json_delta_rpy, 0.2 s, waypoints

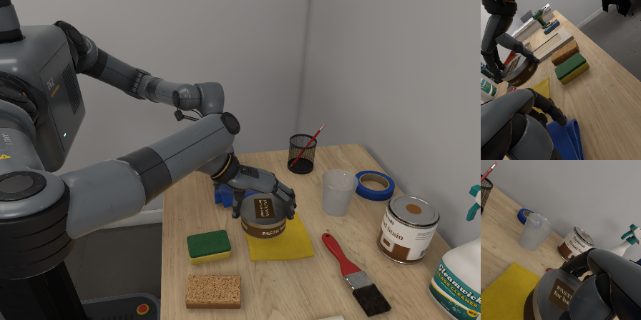R 538 -208 114, 15 -2 -99, 98 -9 15, 96, tips 16 -13 121, 29 105 124, 6 107 124, -18 102 121. L 458 6 59, -1 0 -100, -20 98 0, 33, tips 17 -13 124, 27 -80 125, 6 -44 75, -13 -40 67. Camera 392 -789 642, 14 82 -55, 99 -16 0

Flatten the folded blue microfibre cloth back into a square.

{"right": {"position": {"x": -0.5, "y": 0.4, "z": 1.2}, "rotation": {"roll": -0.1, "pitch": 0.0, "yaw": 0.0}, "grip": 0.91, "thumb": {"thumb_x": -0.9, "thumb_y": 20.6, "thumb_z": 4.0}, "index": {"index_x": -2.0, "index_y": -17.5, "index_z": 4.0}, "middle": {"middle_x": 0.0, "middle_y": -7.1, "middle_z": 0.9}, "ring": {"ring_x": 0.8, "ring_y": -7.0, "ring_z": 1.0}}, "left": {"position": {"x": -1.7, "y": -0.3, "z": -7.1}, "rotation": {"roll": -2.1, "pitch": -0.1, "yaw": 4.5}, "thumb": {"thumb_x": -0.1, "thumb_y": -0.4, "thumb_z": 0.1}, "index": {"index_x": -0.1, "index_y": -0.2, "index_z": 0.0}, "middle": {"middle_x": 0.0, "middle_y": 0.0, "middle_z": 0.4}, "ring": {"ring_x": 0.0, "ring_y": 0.0, "ring_z": 0.4}}}
